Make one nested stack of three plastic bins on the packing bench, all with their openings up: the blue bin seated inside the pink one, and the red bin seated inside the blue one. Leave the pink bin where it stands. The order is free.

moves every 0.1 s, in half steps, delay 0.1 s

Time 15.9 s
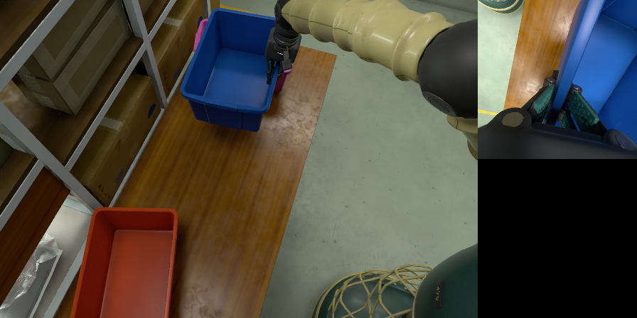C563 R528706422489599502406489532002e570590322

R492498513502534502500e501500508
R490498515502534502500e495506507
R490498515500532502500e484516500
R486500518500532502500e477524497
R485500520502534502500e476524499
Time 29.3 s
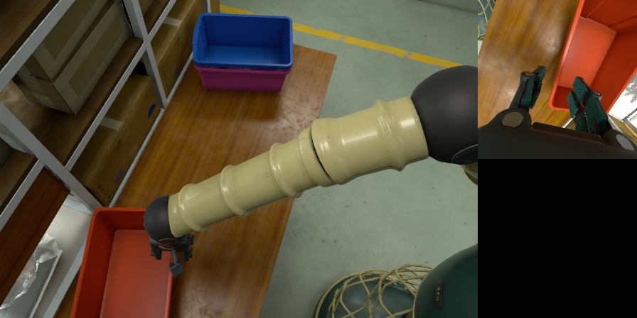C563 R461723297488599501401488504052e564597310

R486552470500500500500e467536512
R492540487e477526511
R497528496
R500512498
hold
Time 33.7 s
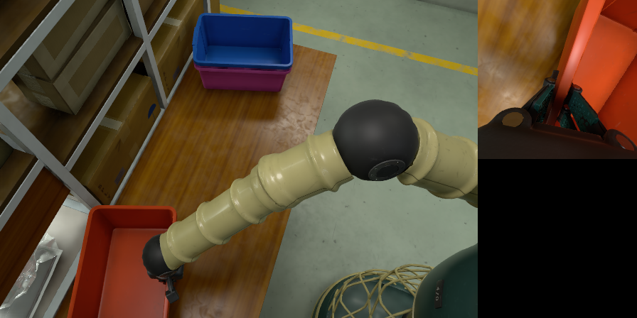C563 R456749292488599500401488503002e552612314

R527424519e541442523
R536420527e549436532
R542422539
R547428548500502500500
R549436552500508500500
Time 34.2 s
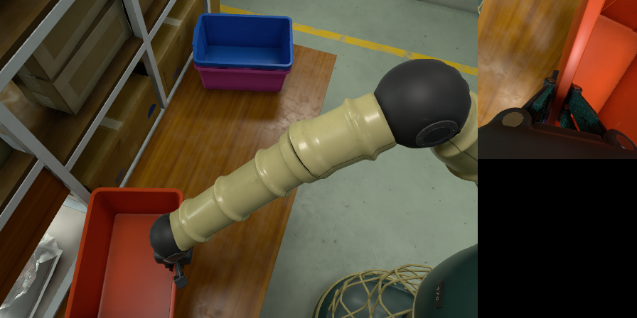C563 R465729300488599500401488503002e565595322

R552442556500514500500
R554448559500520500500e560448524
R555452563500522502500e560450522
R556456569500526502500e559454516
R554458573500528500500e556456513
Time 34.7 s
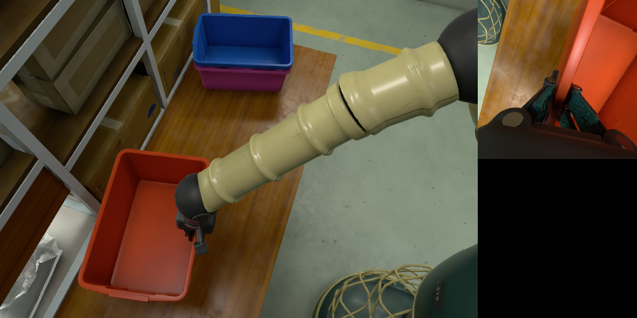C563 R479715315488599502403488519002e581582327

R550464574502530500500e550464509
R547468578502532500500
R543474583502532500500
R540476585500534502500
R536480588500534502500e530482512
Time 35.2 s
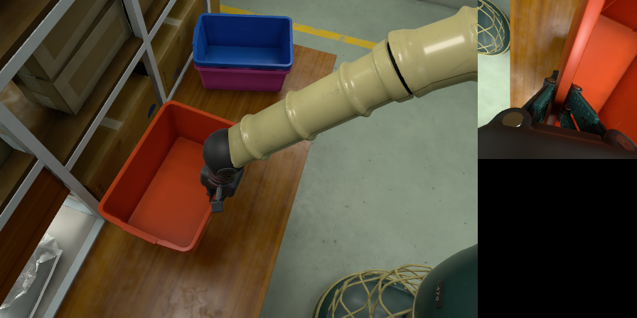C563 R492707336490599505412489546002e593574330

R532484590502534502500e524488515
R527486593502532500500
R523486594502532500500
R520488592502532502500
R519488592502532502500e506500515
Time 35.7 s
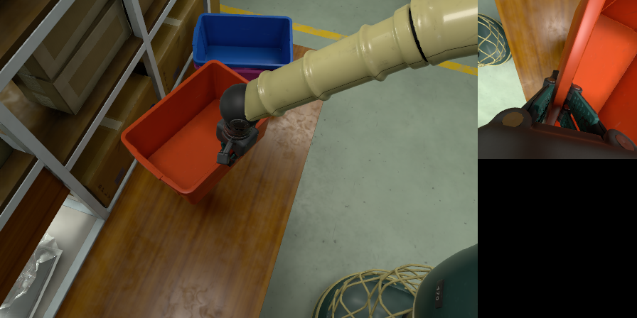C563 R500703360492599507431490571002e597572335

R517488595502530502500e503504522
R515492597502528502500e497506521
R511494595504528501500e493508521
R508494592504528499500
R508494590502526500500
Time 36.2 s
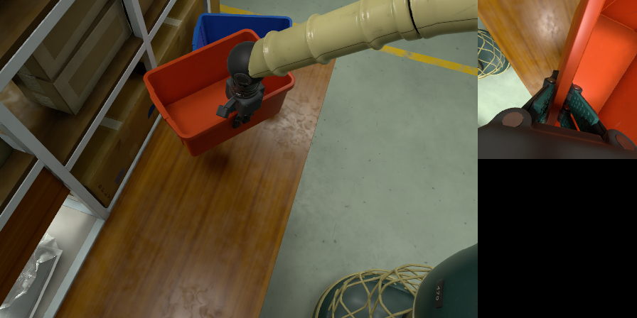C563 R504701386495599509454489588002e597574343

R506496592502526502500
R505496596504526501500e486518528
R505498596504524501500e484520532
R505498594504524501500e482524535
R503498594502524502500e483526537
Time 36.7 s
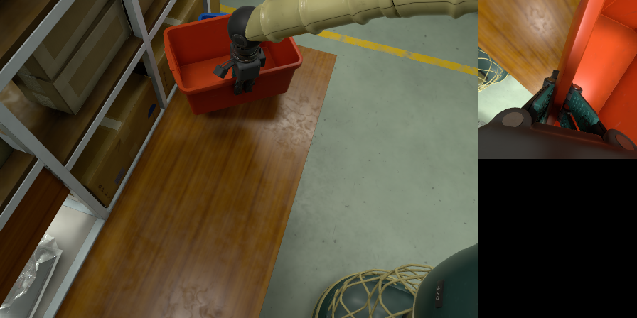C563 R506701411497599510476489597002e593579353

R503500594502522502500e479530537
R503502596504520499500e479530541
R501506595504520499500
R500506593502518502500
R502508591504518501500
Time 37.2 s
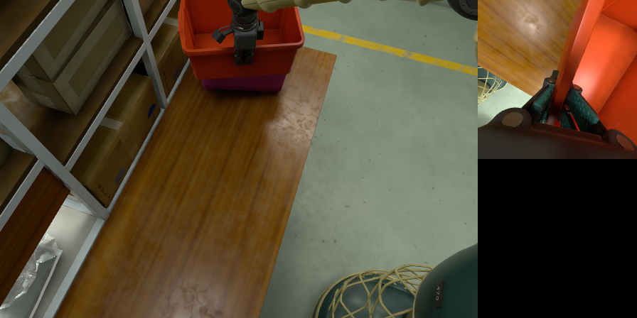C563 R507702437500599510497490599002e588588366

R502510587504516501500
R502512574e488536542
R502514562502504500500e493534541
R504516548e494528531
R503518534e493522521
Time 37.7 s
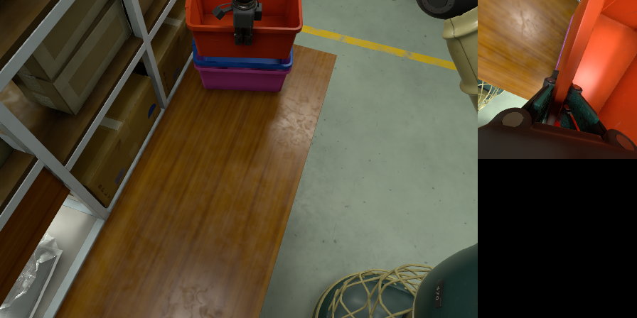C563 R507706458501599510506490599002e585598377

R501516520e493514511
R499510508e495508505
hold
R500500498504500499500
hold
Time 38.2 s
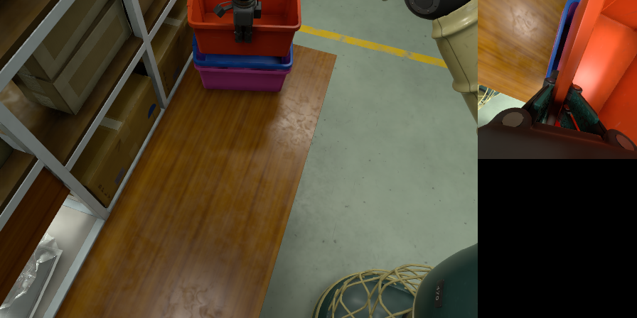C563 R507710462501599511506489599002e584601379

hold
hold
hold
R500494498
R499494496
hold
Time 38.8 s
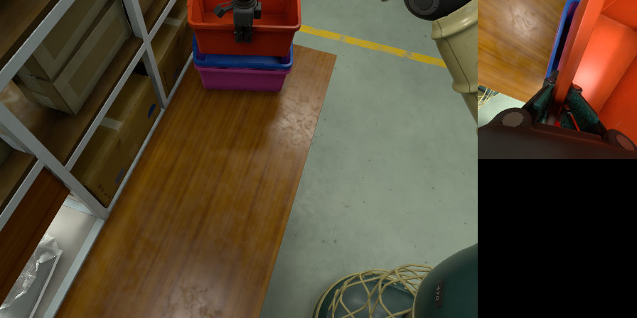C563 R507710462501599511506489599002e584601379

hold
hold
R500502498
R500508498
R500518498504500501500
R500524500
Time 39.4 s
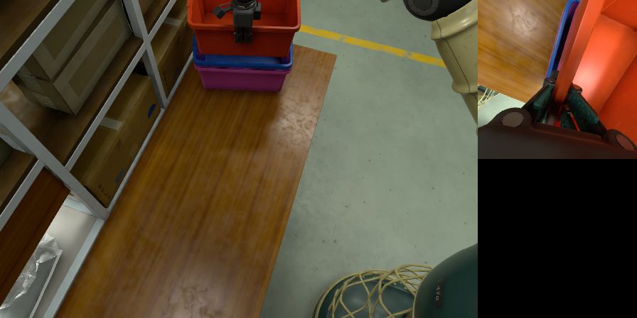C563 R507711462501599511506489599002e584602379

R500532500
R498538500
R498542500
R500542500
R500538498
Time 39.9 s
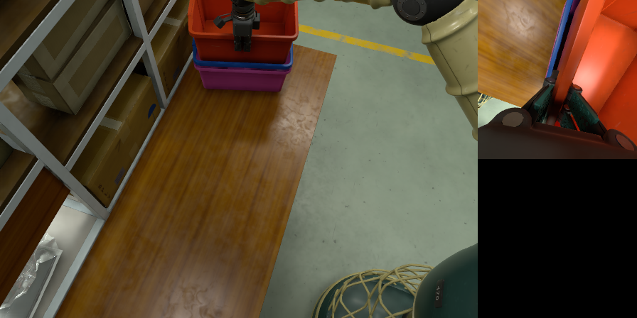C563 R507722463500599512506488599002e580606381

R502536498e493516509
R502530498
R502524498
R500514498
R499508496
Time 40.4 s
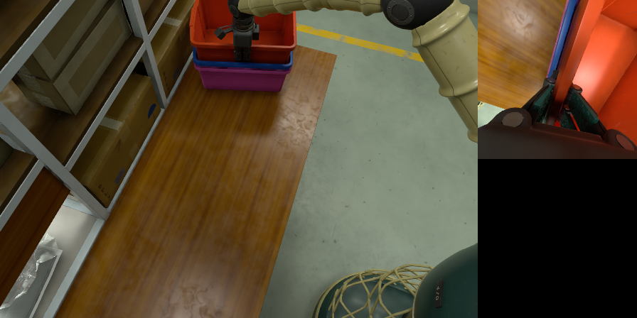C563 R507731463500599512506488599002e579610383

R500502498
hold
hold
hold
R500498498500500500514
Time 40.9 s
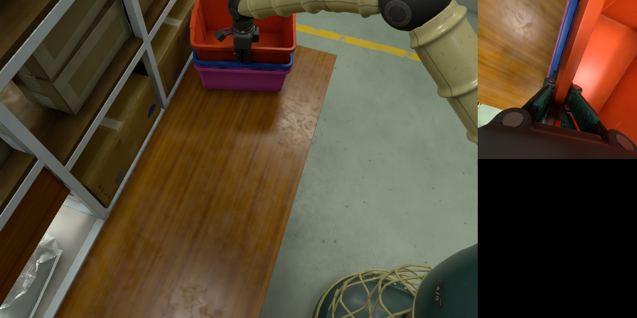C563 R507732463500599512506488599002e579610383

R500498498500500500508
hold
R499496496502500500500
R500496498500500500504
R500498498494500501500
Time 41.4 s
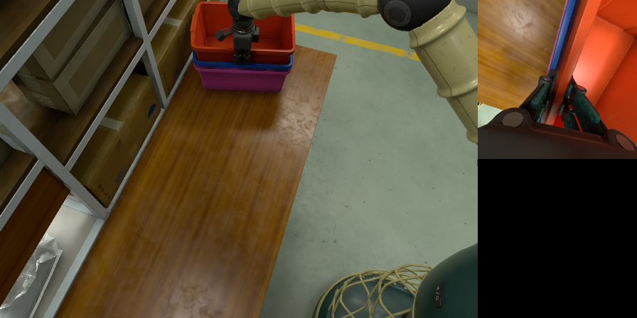C563 R507732463501599512506488599014e578611383

R502498498488500502508
R502500500480500501500
R502500502474500501508
R500502502470500502500
R500502502468500502508
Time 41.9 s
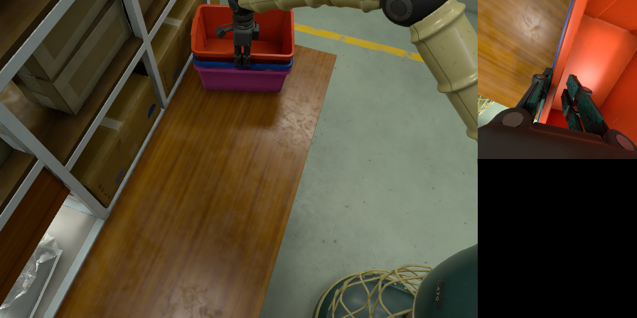C563 R507732463499600496506504600033e583616394

R500504500468500502500
R500504500468500502506
R502504500470500502500
R502504498476500501500
R502502498486500500500
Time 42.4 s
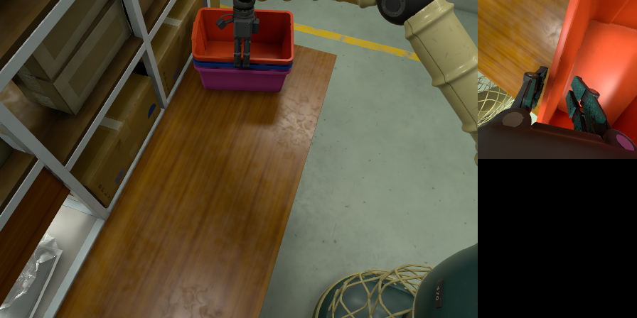C563 R507733463498595469506531595046e587629406

R500498498494500501500
hold
hold
R500486498
R500474498500500500507
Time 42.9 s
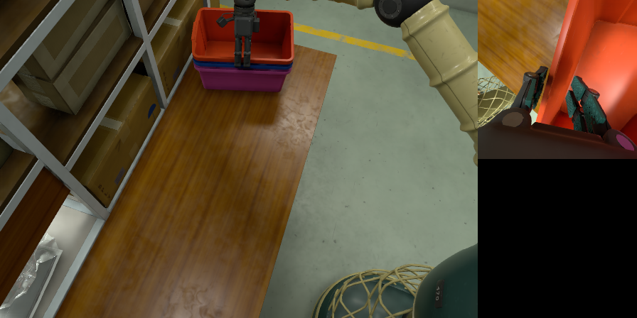C563 R507733463497593464506536593046e588630407

R501458496502500500500
R503446494504500499519e515466492
R505430489508500499500
R508422483514500498525
R508418473522500499500
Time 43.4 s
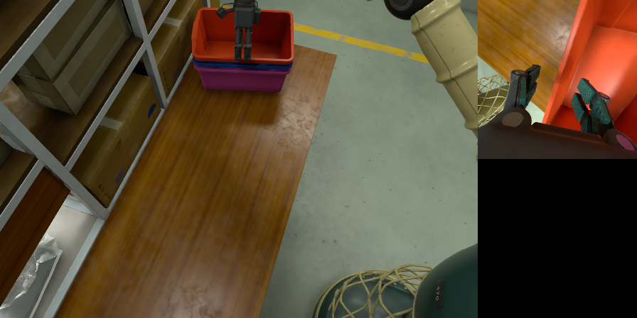C563 R508720462498595468506532595073e591618402

R511418464526500499525
R514424458528500498500
R518430455528500496512
R520440451524500497500e517420419
R519446449518500498500
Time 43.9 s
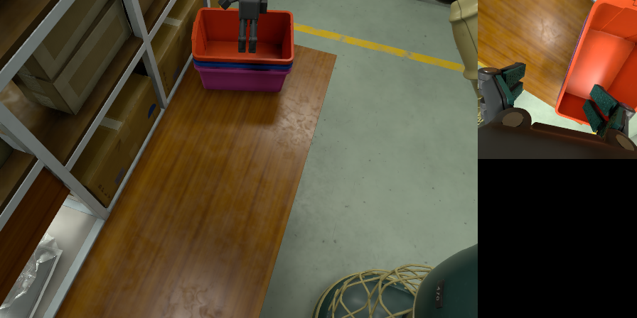C563 R511700452499600492507508599112e596593381

R518458453512500498500
R513468460508500499500
R508480471
R505486479
hold
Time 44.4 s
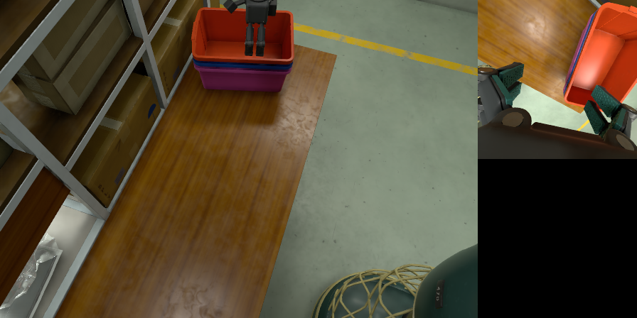C563 R515691441499600500507500600112e599583370

R501498496
hold
hold
hold
hold
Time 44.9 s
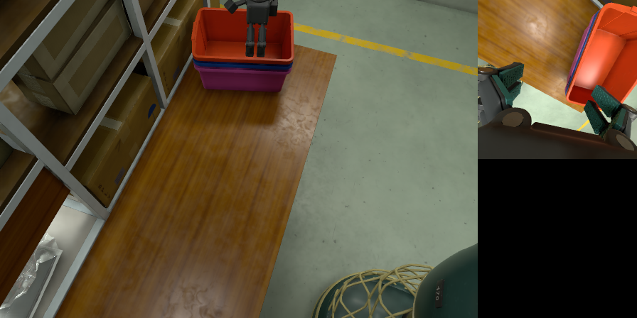C563 R515691440500600500507500600112e599583370

hold
hold
hold
hold
hold
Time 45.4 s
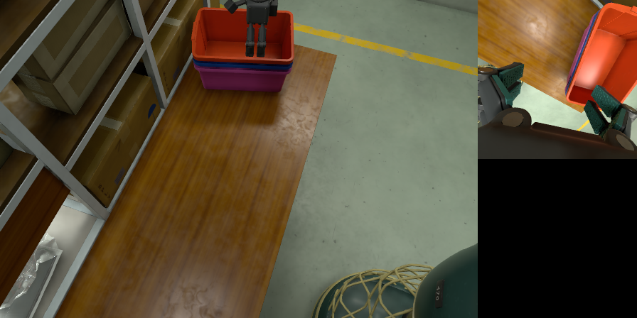C563 R515691440500600500507500600112e599583370

done
